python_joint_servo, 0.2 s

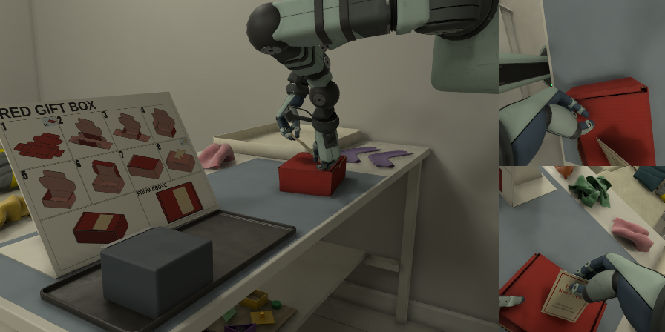R joints 104 3 46 68 37 -29 -23, 531 -9 913, -54 11 -83, 82 27 -50, 2, tips 13 33 104, 20 48 105, 5 46 105, -8 35 51. L joints 83 28 73 112 54 16 139, 425 30 858, 60 -51 -61, 62 -17 76, 1, tips 12 -29 104, 13 -48 105, 5 -37 63, -8 -34 56. Torso joints 785. Base. Camera -219 1002 1123, 66 -72 -23, -74 -67 1
right.servo_j([1.812, 0.053, 0.811, 1.179, 0.652, -0.508, -0.400])
right.gripper.move(0.002)
right.move_thumb(0.013, 0.033, 0.104)
right.move_index(0.020, 0.048, 0.105)
right.move_middle(0.005, 0.046, 0.105)
right.move_ring(-0.008, 0.035, 0.051)
left.servo_j([1.455, 0.487, 1.277, 1.948, 0.944, 0.279, 2.426])
left.gripper.move(0.001)
left.move_thumb(0.012, -0.029, 0.104)
left.move_index(0.013, -0.048, 0.105)
left.move_middle(0.005, -0.037, 0.063)
left.move_ring(-0.008, -0.034, 0.056)
torso.move(0.785)
base.move(0.000, 0.000, 0.000)

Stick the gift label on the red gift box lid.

right.servo_j([1.841, 0.027, 0.796, 1.160, 0.696, -0.579, -0.396])
right.gripper.move(0.000)
right.move_middle(0.005, 0.045, 0.105)
left.servo_j([1.446, 0.483, 1.270, 1.935, 0.940, 0.280, 2.418])
left.gripper.move(0.014)
left.move_index(0.010, -0.073, 0.107)
